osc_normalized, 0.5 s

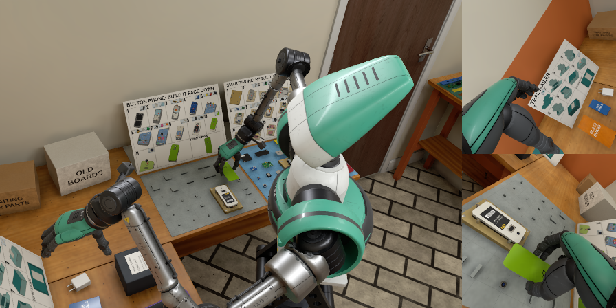R 236 -494 877, -1 0 -100, 83 55 -1, 46, tips 15 16 125, 24 76 126, 6 76 125, -10 40 63, -21 40 57. L 530 276 1293, 0 0 -100, -100 0 0, 96, tips 15 12 123, 21 -106 124, 4 -106 125, -13 -107 122, -28 -104 102. Base. Camera 237 854 2098, 0 -76 -64, -99 -9 11

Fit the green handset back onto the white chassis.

[-0.016, 0.314, -0.002, -0.006, 0.014, 0.000, 0.12, 0.006, 0.003, 0.001, 0.000, 0.000, 0.000, 0.000, 0.000, 0.000, 0.000, 0.000, 0.000, 0.000, 0.000, 0.000, 0.000, 0.000, 0.000, 0.000, 0.000, 0.000, -1.00, 0.000, 0.000, 0.000, 0.000, 0.000, 0.000, 0.000, 0.000, 0.000, 0.000, 0.000, 0.000, 0.000, 0.000, 0.000, 0.000, 0.000, 0.000]
